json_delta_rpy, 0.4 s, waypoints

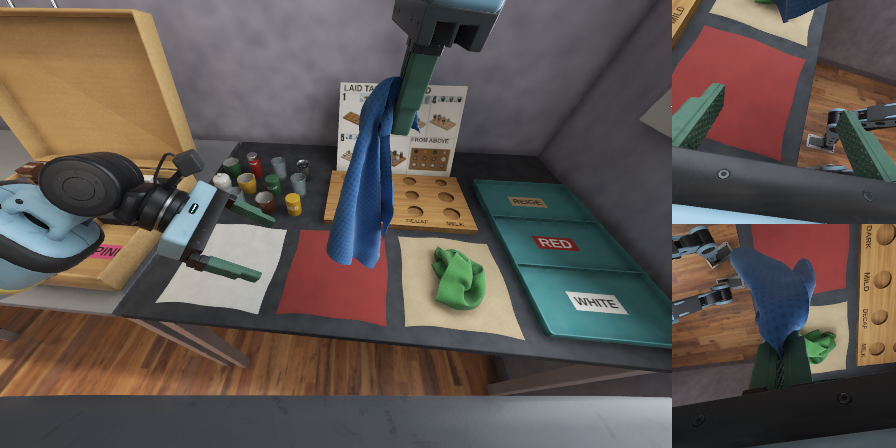R 432 -70 1211, 0 10 -100, 100 -1 0, 3. L 404 126 1019, -1 -79 -62, -100 1 0, 99. Base. Head 0 49. Camera 187 0 1320, 66 0 -75, 0 -100 0

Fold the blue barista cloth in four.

{"right": {"position": {"x": -0.4, "y": 1.0, "z": 0.2}, "rotation": {"roll": 0.3, "pitch": -0.1, "yaw": 0.0}, "grip": 0.00}, "left": {"position": {"x": 1.2, "y": 0.7, "z": -0.9}}, "base": {"forward": 12.7, "left": -18.6, "turn_left": 9.9}}
